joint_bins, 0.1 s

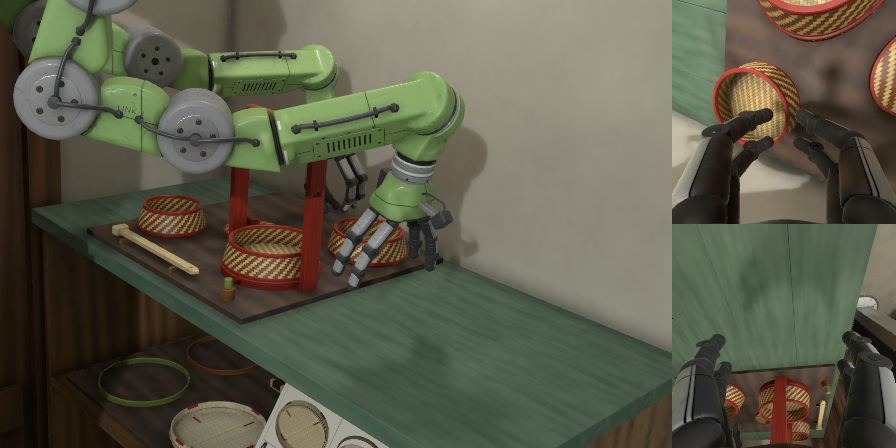R joints 36 -18 83 41 134 144 -85, 427 -391 930, 2 21 -98, -100 9 0, 126, tips 18 -74 147, 18 74 147, -18 74 147, -18 -74 147. L joints -19 38 27 28 45 -100 -26, 647 -64 894, 8 -28 -96, -25 92 -29, 24, tips 19 20 146, 18 -20 146, -18 -20 146, -18 20 146. Torso joints 744. Base. Camera -482 -1199 1405, 67 67 -33, 73 -68 8

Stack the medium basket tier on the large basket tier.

128 128 123 130 131 124 131 255 128 128 128 128 128 128 128 128 128 128 128 128 128 129 125 123 124 138 122 49 128 128 128 128 128 128 128 128 128 128 128 128 133 128 128 128
